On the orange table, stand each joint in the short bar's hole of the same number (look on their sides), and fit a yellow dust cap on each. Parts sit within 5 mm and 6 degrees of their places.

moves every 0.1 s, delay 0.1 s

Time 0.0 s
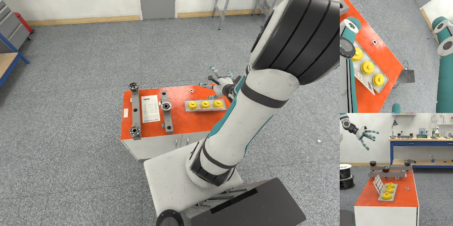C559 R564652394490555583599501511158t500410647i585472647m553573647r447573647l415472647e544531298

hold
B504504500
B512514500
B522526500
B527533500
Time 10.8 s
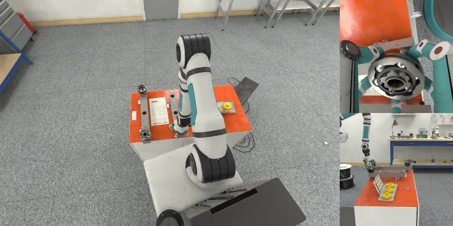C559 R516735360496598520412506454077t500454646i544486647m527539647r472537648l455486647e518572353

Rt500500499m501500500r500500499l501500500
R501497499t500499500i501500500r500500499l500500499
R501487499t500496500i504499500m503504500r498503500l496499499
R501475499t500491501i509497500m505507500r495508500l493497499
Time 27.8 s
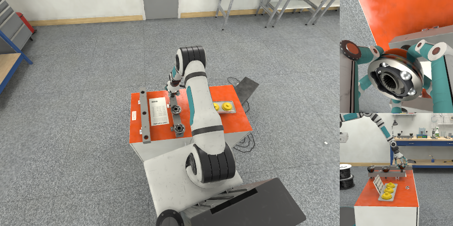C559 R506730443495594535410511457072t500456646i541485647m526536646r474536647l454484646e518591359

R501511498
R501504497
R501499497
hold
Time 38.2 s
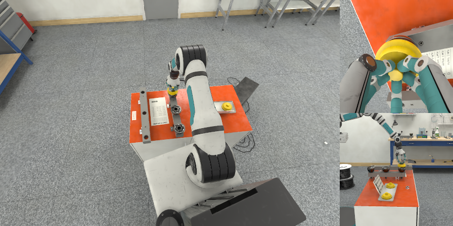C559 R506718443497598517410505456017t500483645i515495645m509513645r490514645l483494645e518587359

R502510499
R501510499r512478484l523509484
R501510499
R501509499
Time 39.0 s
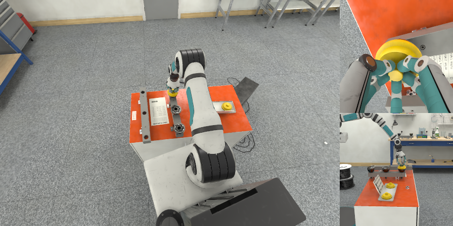C559 R506724444497598518410505456017t500484645i515495644m509514645r490514645l483494645e518591361

Ri469510475m481473475r520472474l533511474
Rt500523484
Rt500518489i476508482m485478482r516478482l526508482
R501506498t500506497i491503495m494492495r506492495l510503495
R501504498t500499500i500499500m500500501r499500500l500500501
R501502498m500501500l499500500
R501500498i500500499r499500500
R501498498t500500499i501500500m501501500l500500499
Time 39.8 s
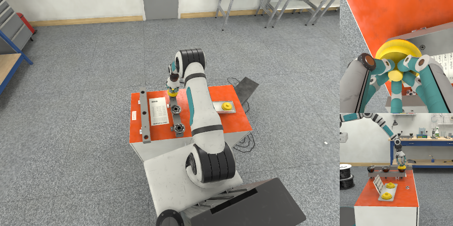C559 R506724443497598517410505456020t500482645i516495645m510515645r489516645l481494646e518591360

R501495498t500498500i502499500m502502500r499502500l498500499
R502486499t500492501i508497501m505507501r496506500l494498500
R505477499t500487501i512496501m508510501r492511500l489497500
R517474493500502500500t500486501i514496501m509511501r492511501l488496501
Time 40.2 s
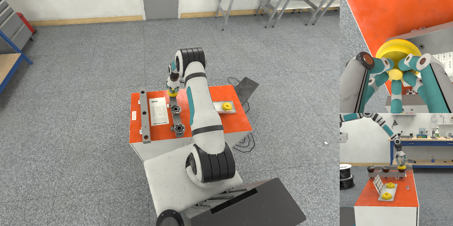C559 R506720443497598517410505456031t500476646i521493645m513519645r486519645l477493645e519586358

R531477485500505500500t500487501i513496501m508510501r492510501l488496501
R542485480501507500500t500489501i513496501m508510501r493509501l488496501
R547494477501508500500t500491500i510497500m506508500r494508500l490497500
R549499476501509500500i507498500l494498500
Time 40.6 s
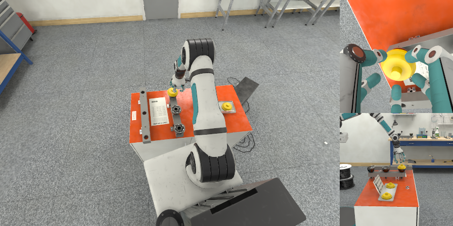C559 R520712436498598519407505463063t500460647i537488646m523532647r477532647l462488647e527575355

R550499476501509500500m502503500
R550499474501509500500
R550499474501510500500
R549502475500510499500
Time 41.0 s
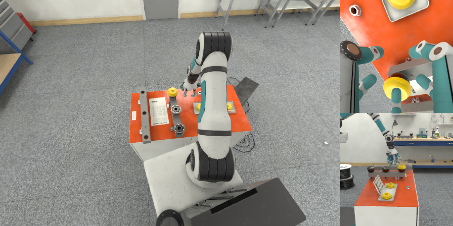C559 R541712426501598520403505476072t500456646i542487646m526535647r474536646l459487646e537569351

R547508477500510499500
R542522483501508499500
R535535490501507500500
R523543498500505500500
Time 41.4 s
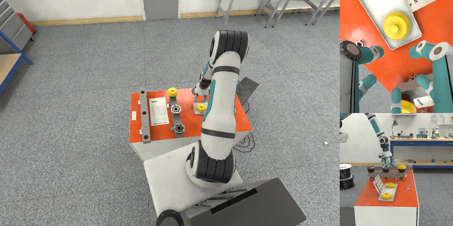C559 R560719418504598521401506489072t500456646i542487646m526535647r474536646l459487646e547573352

R513545503
R505538504
R502526503
R500512501
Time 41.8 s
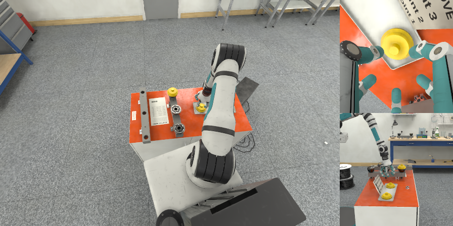C559 R565737419504598520400506492072t500456646i542487646m526535647r474536646l459487646e550588357

hold
hold
hold
hold
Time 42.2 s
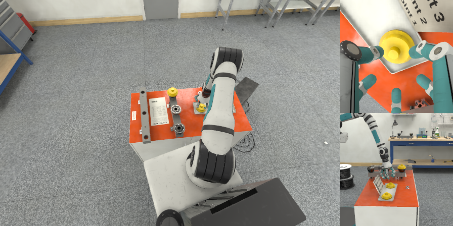C559 R565738419504598521400506493072t500456646i542487646m526535647r474536646l459487646e550588358

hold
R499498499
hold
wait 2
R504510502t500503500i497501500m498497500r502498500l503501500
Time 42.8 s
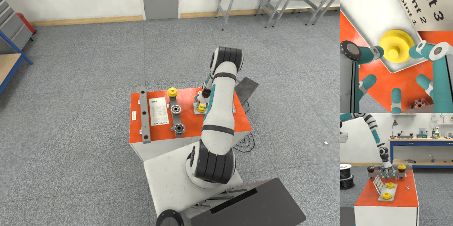C559 R565738419505598521400506493072t500456646i542487646m526535647r474536646l459487646e550588358

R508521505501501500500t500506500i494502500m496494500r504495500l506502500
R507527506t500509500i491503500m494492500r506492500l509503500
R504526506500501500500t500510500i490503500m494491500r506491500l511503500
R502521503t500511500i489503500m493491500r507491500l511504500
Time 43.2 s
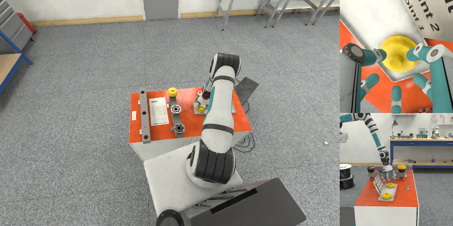C559 R567749422505598521400506494053t500465646i534489646m520528647r479529646l467489647e552599360

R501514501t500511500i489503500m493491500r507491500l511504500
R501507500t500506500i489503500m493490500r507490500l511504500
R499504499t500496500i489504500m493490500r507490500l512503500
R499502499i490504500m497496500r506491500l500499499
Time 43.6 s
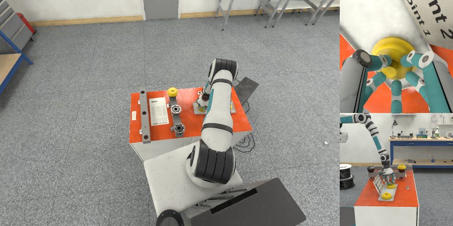C559 R568753422505598521400506494030t500473647i520493646m512516647r487518647l477493648e552603361

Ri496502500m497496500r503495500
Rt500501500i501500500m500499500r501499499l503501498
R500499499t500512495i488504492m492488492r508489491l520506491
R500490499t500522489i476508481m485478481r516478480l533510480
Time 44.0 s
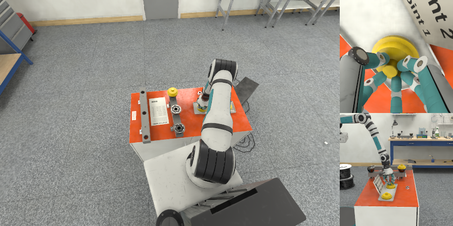C559 R568753422505598521400506494020t500472646i515496645m508510645r492511645l480494646e552604361

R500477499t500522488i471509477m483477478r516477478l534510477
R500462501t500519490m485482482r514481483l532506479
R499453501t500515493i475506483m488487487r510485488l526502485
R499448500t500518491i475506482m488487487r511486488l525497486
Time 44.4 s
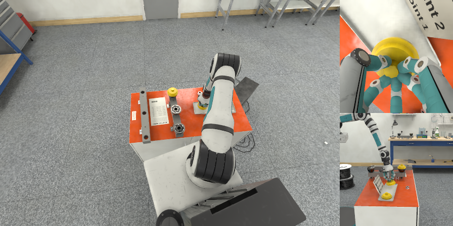C559 R568740423505598521400506494012t500474645i514497644m506505642r495507642l484500644e551591358

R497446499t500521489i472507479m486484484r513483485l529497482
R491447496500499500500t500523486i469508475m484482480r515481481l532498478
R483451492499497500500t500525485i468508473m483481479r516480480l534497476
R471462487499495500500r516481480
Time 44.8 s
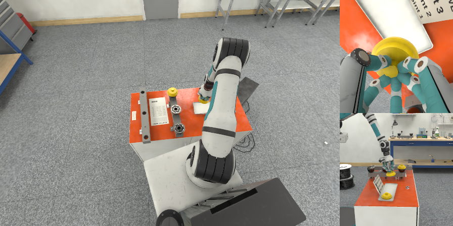C559 R564718421505598521401506492012t500474645i514497644m506505641r495507642l484500644e548573351

R460474484499493500500l534496476
R454486480498492500500
R452493479498491500500l534494476
R452497478498490501500t500523487i470508476m484484483r515484484l532492479
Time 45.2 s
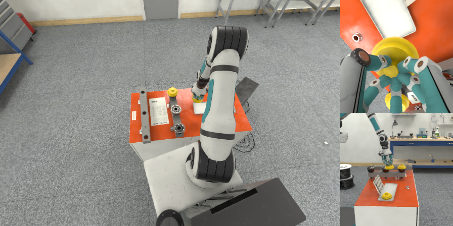C559 R545710414503598520402507480012t500474645i514496644m506505641r495506642l484500644e538563347

R451499478498489501500t500518491i476506483m488490489r511490490l525489486
R451500479499489501500t500521488i473507479m486487486r513488487l529490482
R451501479499489500500t500520489i473507480m488486486r512489490l527490484
R454505479499490500500r512490490l527489484
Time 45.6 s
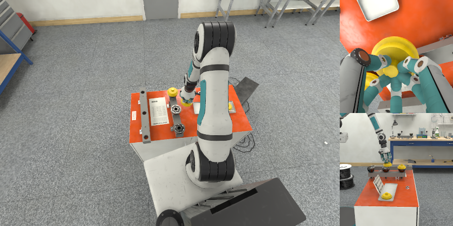C559 R524710405499598518407506465012t500473645i514496644m506505641r495507642l484499644e527560345

R459510481499491501500t500519490i475507482m489488488r511492492l526488486
R473516486499493501500t500521489i473507480m487487487r512491490l527488484
R487517493t500522488i473509479m488486486r511485486l527489484
R496511497t500523486i472509477m487485484r512484484l529490482
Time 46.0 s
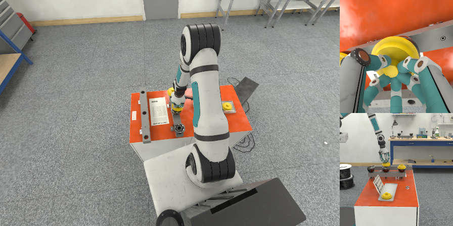C559 R512717400498599517410505456012t500473645i514496644m506505641r495506642l484499645e520563346

Rt501523487i472509478m487485485r511487487l529488482
R501499499500499500500
hold
Rr512488488l529487483
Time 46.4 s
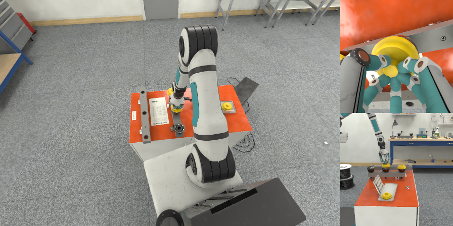C559 R511718400497599516411505455012t500473645i514497644m506505641r495506641l484499645e519564347

hold
hold
R501499500
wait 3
R499503496t501523487r513489488l528486483
R498506493
R498507494
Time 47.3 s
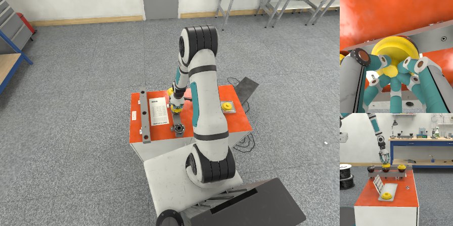C559 R511719399497599516411505455012t500473645i514497644m506505641r495506641l484498645e519564347

R500506498t501523487i471509477r512484485l529488483
R500507500
R500508500t501523487i472508478r511488489l529487483
R501508499
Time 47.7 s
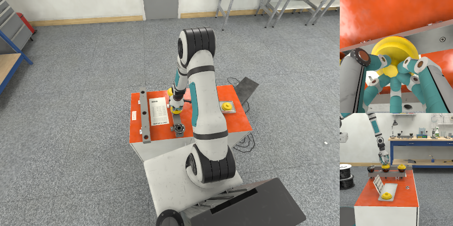C559 R510722398497599516411505455012t500473645i513497644m505505641r494506641l484498645e518567349

R501506499t501523487i473509478r511488488
R502506499t501526484i470510475m486483482r513485485l532487480
Rt501528483i467510471m484481479r515483482l535488477
Rt501527484
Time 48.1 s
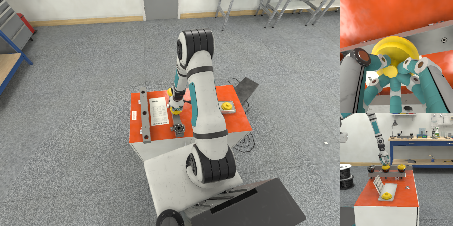C559 R510723399498599517411506455011t500473645i513498644m505505641r494506641l484498645e518568350

Rt500525485i470508475r516480478l534506473
hold
R501502498
R501499498t500524486r516479479l533504475
R500498499
R499498499
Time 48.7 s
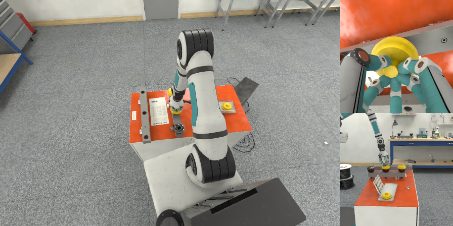C559 R510723398498599516411505455012t500474645i513498644m505505641r495506641l484500644e518567349

R499501499t500520490i475506482m488485485r512484485l527501482
R500504499t500517491i478505485m489488488r510487488l524500485
R501506499
R501506499t500520490i475506482m488485486r513483485l528500482
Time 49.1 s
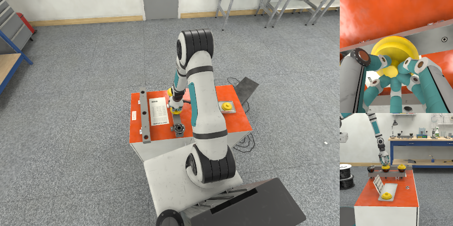C559 R510724399498599517411505455012t500474645i513498644m505505641r494507642l484500645e518568350

Rt500522488i472507478m486482482r515480481l532501477
Rt500524486i469507475m484480479r517478477l535501474
hold
hold
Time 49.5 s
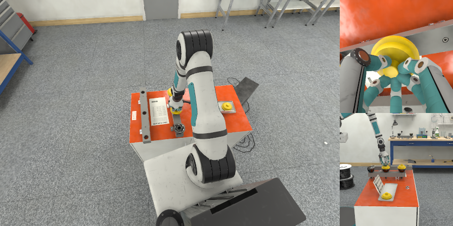C559 R510724399498599517411506455012t500474645i513498644m505505641r494507642l484500645e518568350

R502503498t500513494i483504489m491489490r509488490l519501489
R502501498t500500501i499500500m500499500r500499500l501500500
R502500498t500499500i501500500m500501500r499500500l499500500
R502499498i501500500
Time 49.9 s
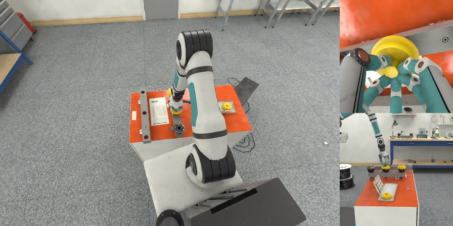C559 R510724399498599516411506455015t500472646i515498645m506507642r493508643l482501646e518568350

R501498499t500500499i500500499m500500499r500500499l501499499
R501495500t500499499i500500499m501500499r500500499l501499499
R502486500t500495500i504499500m503504500r498504500l497497499
R505477500500501500500t500489501i512495501m509513503r492512503l488492500
